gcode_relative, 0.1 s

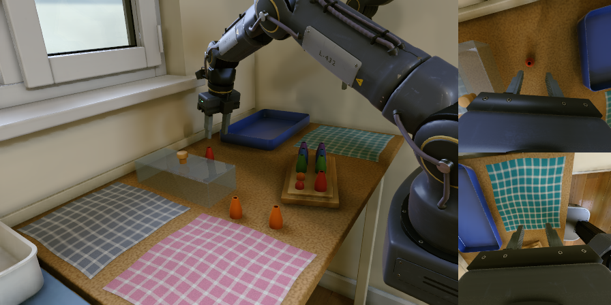R 442 -330 191, 0 0 -100, -99 -14 0, 45. L 679 36 97, 23 -4 -97, -18 -98 0, 46. Base. Camera 24 669 397, 64 -67 -37, -73 -68 -4

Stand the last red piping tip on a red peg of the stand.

T2 G91 G1 X4.7 Y1.9 Z-14.9 A0.0 B-0.1 C0.2 S46.1
